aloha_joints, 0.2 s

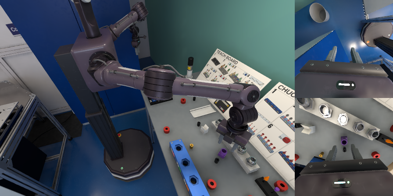R joints 106 52 -134 53 -71 26 -118, 537 -541 97, -1 0 -100, 49 -87 0, 46. L joints 115 3 106 108 65 18 -48, 323 532 143, -1 0 -100, -43 -90 0, 46. Torso joints 791. Base. Camera 180 -795 707, 10 74 -66, 97 -22 -11
[2.000, 0.060, 1.856, 1.887, 1.139, 0.319, -0.833, 0.41, 1.853, 0.908, -2.338, 0.917, -1.231, 0.459, -2.060, 0.42, 0.791, 0.000, 0.000, 0.000]

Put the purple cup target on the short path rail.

[1.990, 0.065, 1.866, 1.886, 1.132, 0.307, -0.833, 0.41, 1.731, 0.907, -2.230, 0.852, -1.216, 0.413, -2.097, 0.42, 0.797, 0.000, 0.000, 0.000]
